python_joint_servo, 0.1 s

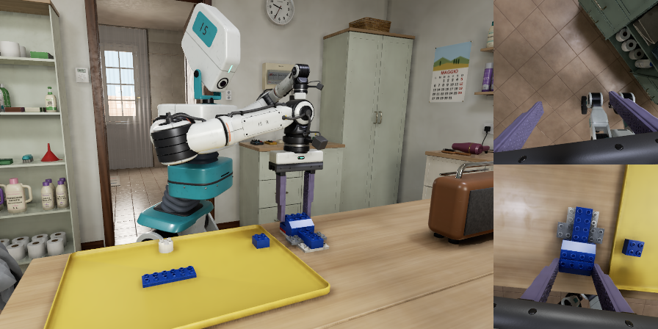R joints 89 58 -77 102 92 -102 95, 455 -307 49, 0 0 -100, -79 -62 0, 62. L joints 133 61 -98 106 -61 111 -121, 368 301 218, 0 -1 -100, 15 -99 1, 128. Torso joints 280. Base. Camera 570 -1047 315, -31 93 -18, 95 31 1
right.servo_j([1.552, 1.020, -1.347, 1.780, 1.603, -1.778, 1.666])
right.gripper.move(0.062)
left.servo_j([2.317, 1.057, -1.717, 1.856, -1.058, 1.939, -2.118])
left.gripper.move(0.128)
torso.move(0.280)
base.move(0.000, 0.000, 0.000)

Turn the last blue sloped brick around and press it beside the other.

right.servo_j([1.543, 1.024, -1.349, 1.781, 1.598, -1.770, 1.661])
right.gripper.move(0.052)
left.servo_j([2.317, 1.055, -1.717, 1.854, -1.057, 1.939, -2.118])
